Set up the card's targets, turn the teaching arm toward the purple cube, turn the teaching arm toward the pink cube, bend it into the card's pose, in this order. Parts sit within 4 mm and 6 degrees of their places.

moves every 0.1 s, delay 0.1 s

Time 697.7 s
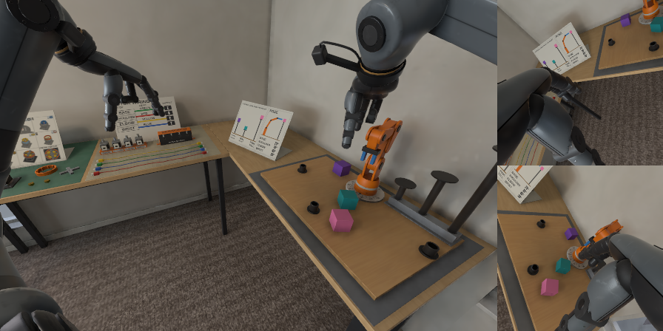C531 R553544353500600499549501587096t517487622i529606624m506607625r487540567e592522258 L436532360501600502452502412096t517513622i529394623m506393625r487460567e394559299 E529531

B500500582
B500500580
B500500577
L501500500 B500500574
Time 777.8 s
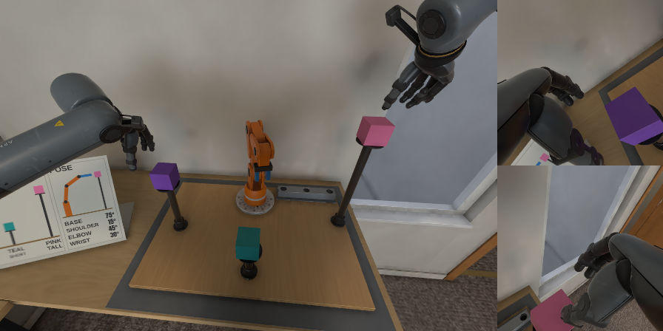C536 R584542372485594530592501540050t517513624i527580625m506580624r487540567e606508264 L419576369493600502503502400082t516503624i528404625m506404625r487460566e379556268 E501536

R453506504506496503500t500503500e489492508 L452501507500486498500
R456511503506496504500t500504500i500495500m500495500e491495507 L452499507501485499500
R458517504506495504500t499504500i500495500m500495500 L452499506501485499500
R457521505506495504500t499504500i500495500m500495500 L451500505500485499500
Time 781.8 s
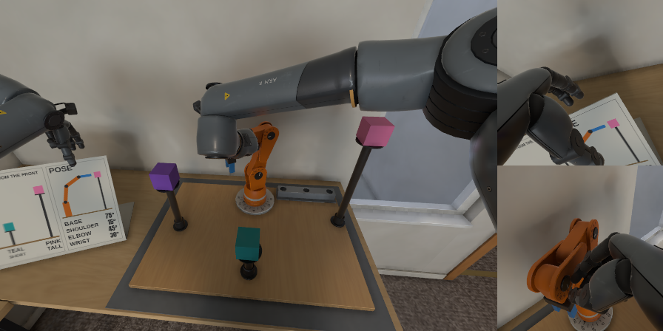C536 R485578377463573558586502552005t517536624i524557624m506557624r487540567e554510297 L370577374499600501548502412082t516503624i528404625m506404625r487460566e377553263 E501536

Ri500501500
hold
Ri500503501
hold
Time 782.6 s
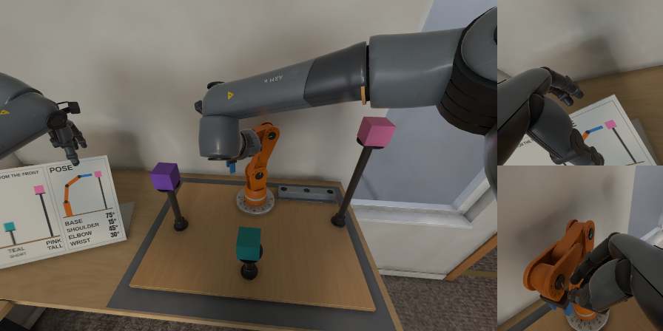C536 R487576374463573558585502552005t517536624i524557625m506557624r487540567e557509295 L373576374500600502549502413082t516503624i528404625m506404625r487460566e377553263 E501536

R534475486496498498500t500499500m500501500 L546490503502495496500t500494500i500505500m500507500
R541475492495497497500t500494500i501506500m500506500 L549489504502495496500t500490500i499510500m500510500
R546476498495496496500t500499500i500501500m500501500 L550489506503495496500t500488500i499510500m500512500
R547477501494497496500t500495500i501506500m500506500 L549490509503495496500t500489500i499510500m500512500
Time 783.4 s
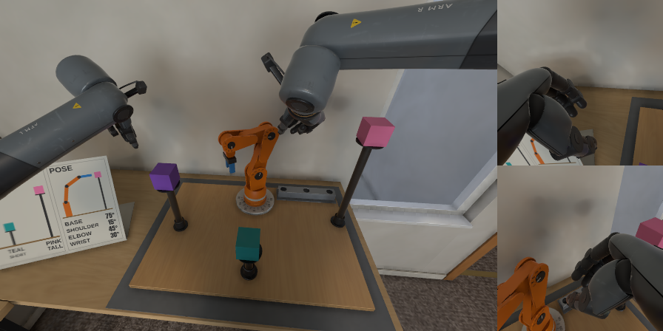C536 R524556368466583544581502558020t517529624i525565625m506565624r487540567e589502278 L414569380510599511562502421038t517481624i526425625m506429625r487460566e385558278 E501536

R547481500494499496500t500499500i500500499m500501500 L550500515501499498500t500497500i499507500m500505500e525502527
R547482498494499495500t500494500i501506500m500506500 L549502516t500496500e528502527
R547482496494499495500t500499500i500501500m500501500 L547503518501501499500t500495500i499507499m500505500e530501526
R547483496494500495500t500494499i501506500m500505500 L547502520501502499500t500495500i499507499m500505500e532499524
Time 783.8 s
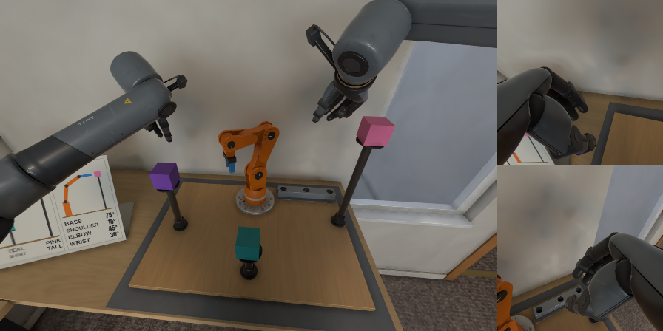C536 R544548367471589536580502560028t517525624i526569625m506569624r487540567e600505268 L436568387512599512563502422029t517479624i525432625m506434625r487460566e397559291 E501536

R547484499494501495500t500490500i501510500m500509500 L547502521501504499500t500495500i499506500m500505500
R549488500494501495500t500485500i501515500m500515500 L547502520502504499500t500495500i500505500m500505500
R551493499494500495500t500483500i502517500m500517500 L545502519501504499500t500495500i500505500m500505500
R552497497494500496500t500483500i502516500m500517500 L541502516501505499500t500494500
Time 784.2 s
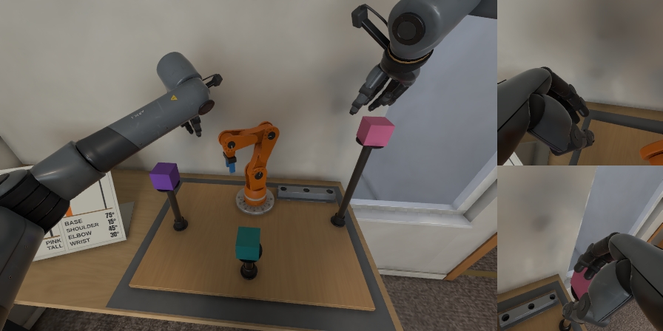C536 R566542366478594528581501559052t517513624i527581625m506581625r487540567e607508262 L457569397514598512559502419016t517473624i525440625m506440625r487460566e412558301 E501536

R551500496494501496500e509506489 L537502513502505499500t500494500
R549502496494501495500 L530502511501504499500t500494500
R548502497495501495500 L523502509501503499500t500498500i500501500m500501500
R548504498495501496500 L513502506t501494498i500503499m500503499r500500499
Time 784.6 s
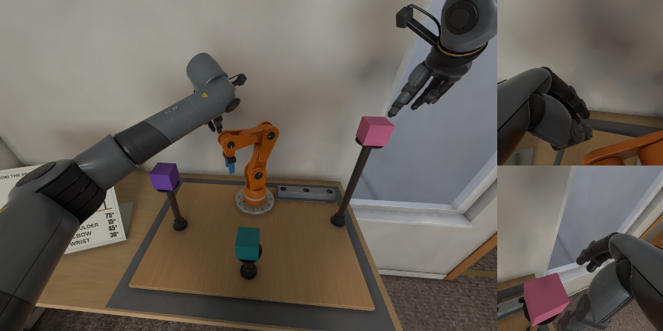C536 R589543364484597519581502559080t516499624i528594625m506595625r487540567e611512258 L472570403516598512553502415007t517466624i524443625m506443625r487460566e425557307 E501536

R548506499495501496500 Lt500498500i500501500m500500499r500500501
R548508498495501496500 Li500499500m500499500
R546509498495501496500 Lr500500501
R542509498496501496500
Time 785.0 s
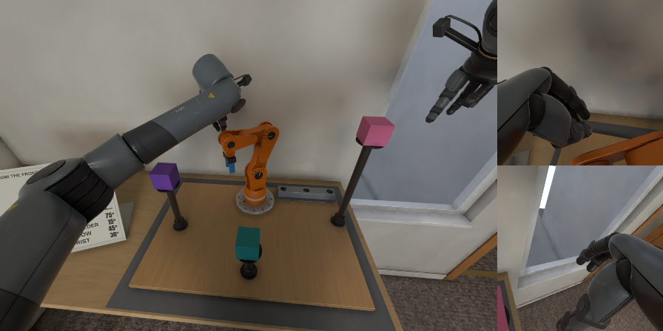C536 R611546363490599511582502557080t516498624i528594625m506595625r487540567e614515256 L474571404516598512553502415004t517464624i524443624m506443624r487460567e428556307 E501536

R537509499496501497500e501501500 L500500500
R531507499497501498500e500500501
R524505500498501498500e500501501
R515504499
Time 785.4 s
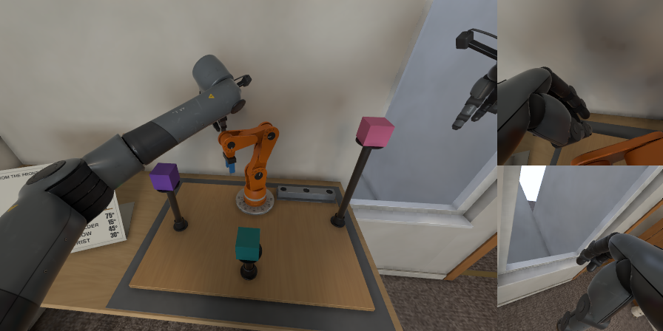C536 R626550362494600506583502556080t516498624i528594625m506595625r487540567e614517256 L474571404516598513553502415004t517464624i524443624m506443624r487460567e428556307 E501536

R505501500500500499500
hold
hold
hold
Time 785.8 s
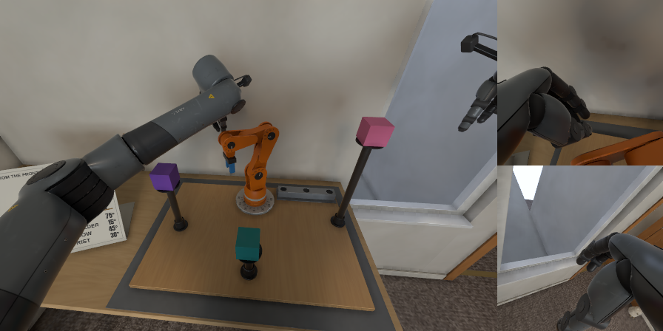C536 R629551362495600505583501556080t516498624i528594625m506595625r487540567e615517256 L474571404516598513553502415004t517464624i524443624m506443624r487460567e428557307 E501536

hold
L504504493
L507507486
L506506485500499499500
L504503486501498498500
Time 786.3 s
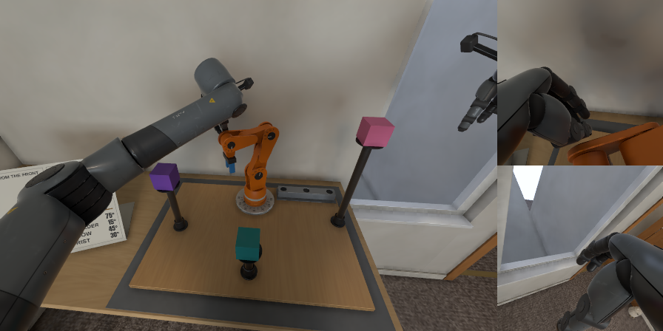C536 R629551362495600506583501556080t516498624i528594625m506595625r487540567e615517256 L476572401516598513553502415004t517464624i524443624m506443624r487460567e426558307 E501536

L503503485501498498500e489505496
L503504484502497497500t499505501e488506496
L505502481503496496500t499506501
L506501478504495494500
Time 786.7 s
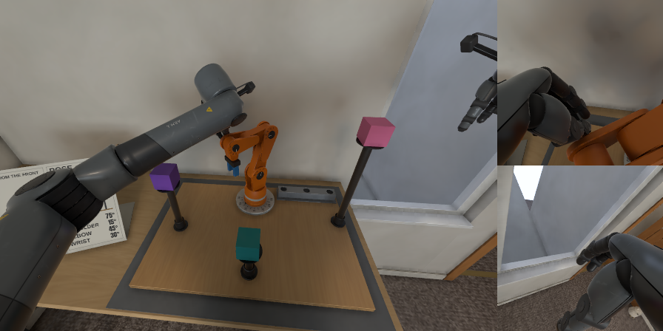C536 R629551362495600506583501556080t516498624i528594625m506595625r487540567e615517256 L477574395520597516556502417002t517461623i524443624m506443624r487460567e422561305 E501536

L511501474504494493500
L515502472505494493500t499505501
L520501473506494493500t499503500
L524501476506494492500
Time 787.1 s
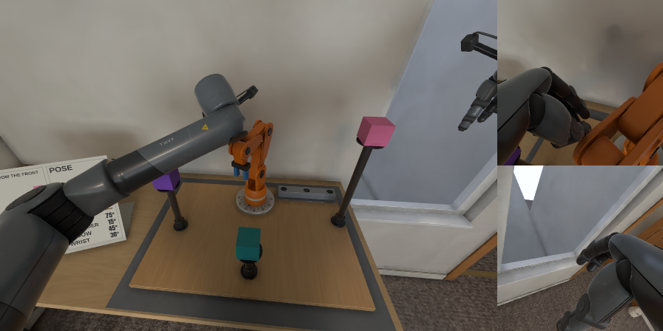C536 R629550362495600506583501556080t516498624i528594625m506595625r487540567e615517256 L482574384527593524563502423003t517463623i524443624m506443624r487460567e418567302 E501536

L526500480507495492500e504510499
L529500482507496492500t500503501
L531500485507497493500
R501500499 L534501488507498493500
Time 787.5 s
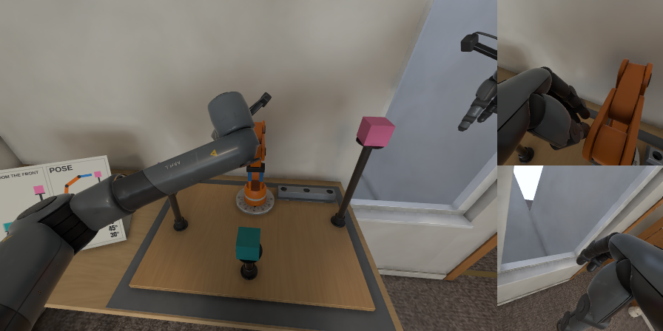C536 R629551362495600506583501556080t516498624i528594625m506595625r487540567e615517256 L492574375536586537570502428002t516462622i524443624m506443624r487460567e419572302 E501536

L535502491506498493500t501503501
L536502493506499493500t502505502e519505504
L534502499507500493500e518504503
L533504504507501493500e518505502
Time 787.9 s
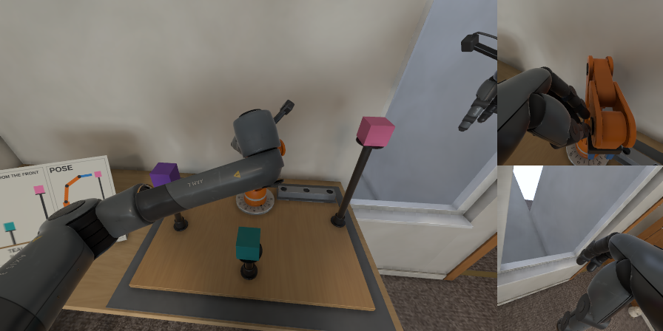C536 R629550362495600506583501556080t516498624i528594625m506595625r487540567e615517256 L506575371543578546572501430004t515463623i524443624m506443624r487460567e427575304 E501536

L529505508507501493500t500499500e516504502
L525504511506502494500t500497499i500505499
L519502511504502495500i499508498
L515501509503502496500i499509498
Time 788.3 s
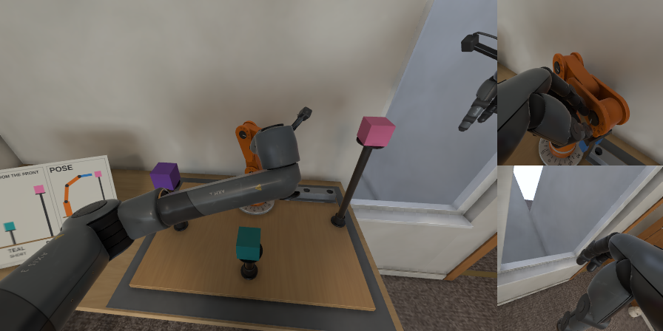C536 R629550362495600506583501556080t516498624i528594625m506595625r487540567e615517256 L518576374551568553571501430009t517465624i525437626m506443624r487460567e434577304 E501536

L509500505i499511497
Li499513496
L502500494i499513496
L501501489i499514496
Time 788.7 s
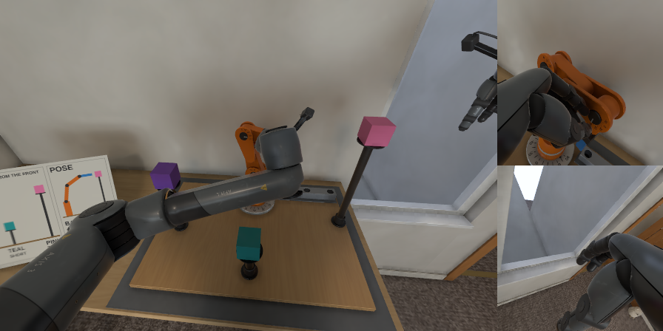C536 R629550362495600506583501556080t516498624i528594625m506595625r487540567e615517256 L521576377553565554571501430007t517464624i525437626m506443624r487460567e436577304 E501536

L502501490i499515495
L498500497i500499500
Li501494502
L497500501500500500500
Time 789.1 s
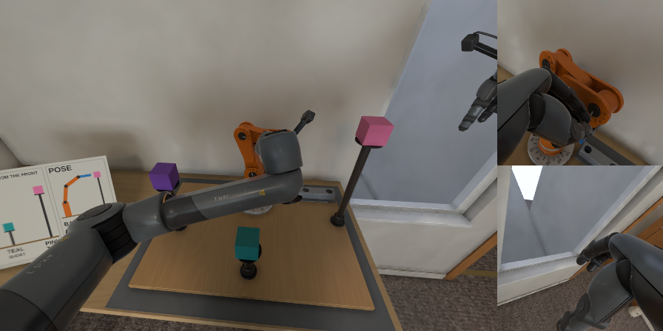C536 R629551362495600506583501556080t516498624i528594625m506595625r487540567e614517257 L521576374554565554570501429001t517464624i524450622m506443624r487460567e434578304 E501536

R498500501 L497499500i500496501
R499500501 L496495493
L494492488500499500500
R500499499 L490496492500498500500e492498499
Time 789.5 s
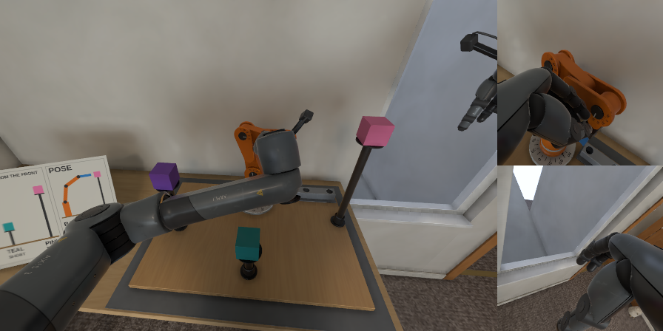C536 R629551363495600506583501556080t516498624i528594625m506595625r487540567e614517256 L520576373554565554570501429004t517464624i524443624m506443624r487460567e433579303 E501536

R500499498 L488502500500498500500
R500500499 L486512509500497500500
L485520515500495500500
L485522515501492499500
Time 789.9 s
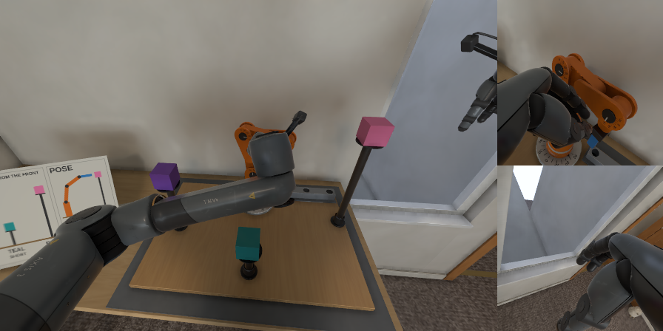C536 R629551362495600506583501556080t516498624i528594625m506595625r487540567e615517256 L515577373552564556573501431004t517464624i524443624m506443624r487460567e430579303 E501536

L487520512502491498500
L491520510503491498500
L493520509505491497500e503508497
L496520508506494496500e501507497
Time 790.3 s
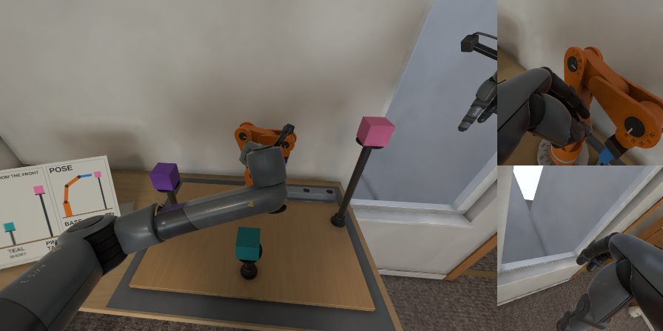C536 R629551362495600506583501556080t516498624i528594625m506595625r487540567e615517256 L509586378546562564581501441004t517464624i524443624m506443624r487460567e430584301 E501536

L499519509505497497500
L507517512
L513514514501499499500
R501500500 L516511512
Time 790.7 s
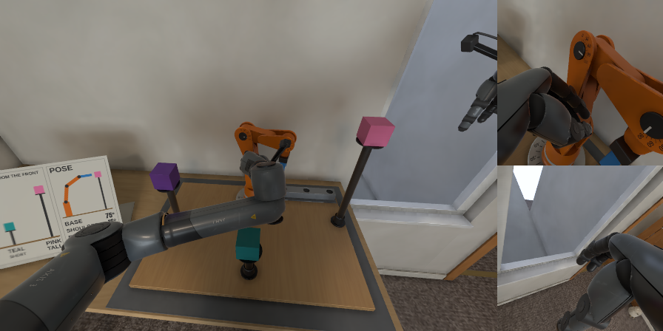C536 R629551362495600506583501556080t516498624i528594625m506595625r487540567e615517256 L510595383544556570584501446004t517464624i524443624m506443624r487460567e432587300 E501536

L516509509
L513506503500501500500
L511503498500503500500
L510502496501504499500
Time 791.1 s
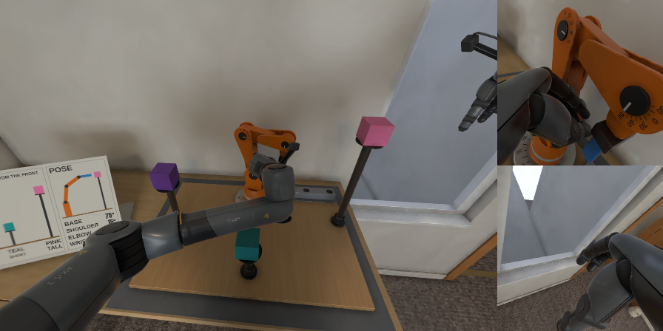C536 R629551362495600506583501556080t516498624i528594625m506595625r487540567e614517256 L516599387544555571584501446004t517464624i524443624m506443624r487460567e439587300 E501536

L512501495501506499500e499499501
L516500494501508499500e498498501
L519498494502509499500e499498500
L522496492502510498500t500502500e501499500
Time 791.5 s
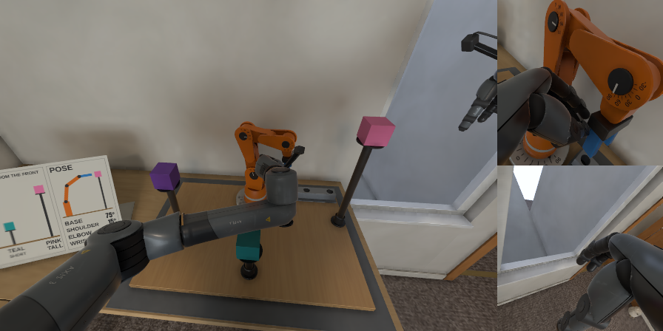C536 R629550362495600506583501556080t516498624i528594625m506595625r487540567e615517256 L522599385551554567579501439003t517462623i524443624m506443624r487460567e440587301 E501536

L524494491502511498500e501499501
L523492490502511498500e502499501
L522490490502509498500e502498501
L517491491502507498500t500502501e502498501
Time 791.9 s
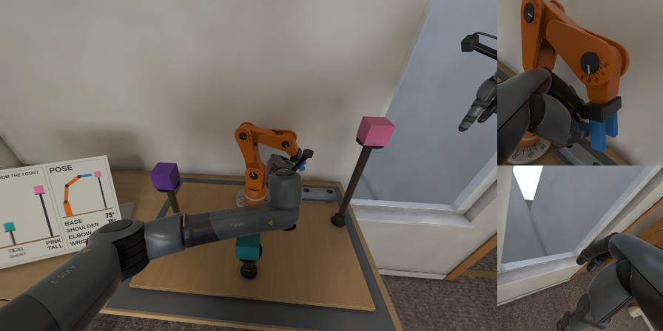C536 R629551362495600506583501556080t516498624i528594625m506595625r487540567e615517256 L532597382563550560569501427003t517463623i524443624m506443624r487460567e440586301 E501536

L513493492501506498500e500499501
hold
hold
L497504501t500499500
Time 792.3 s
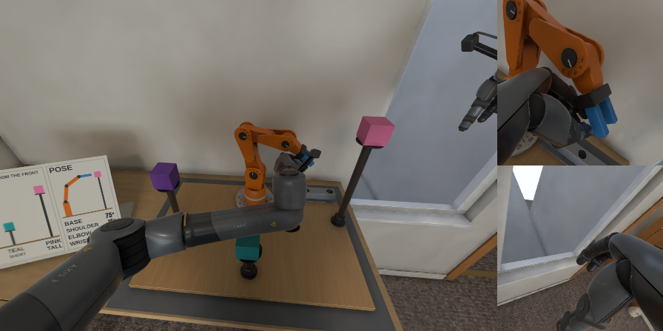C536 R629550362495600506583501556080t516498624i528594625m506595625r487540567e615517256 L538594379568548555563500422005t517464624i524443624m506443624r487460567e440585301 E501536

L495509501e498509495
L496507501e499509495
hold
hold
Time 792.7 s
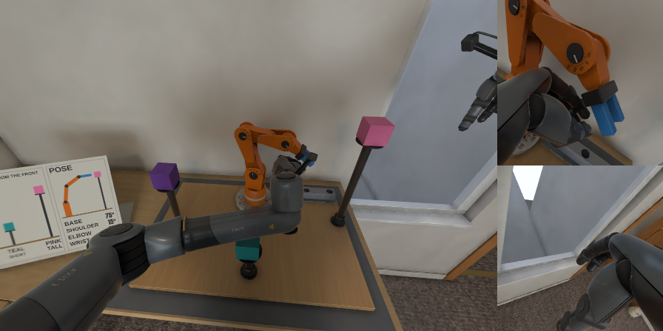C536 R629550362495600506583501556080t516498624i528594625m506595625r487540567e615517256 L536597379568548555563500422004t517464624i524443624m506443624r487460567e440588300 E501536

hold
L502497499
L504494498
L504493498
L503495498
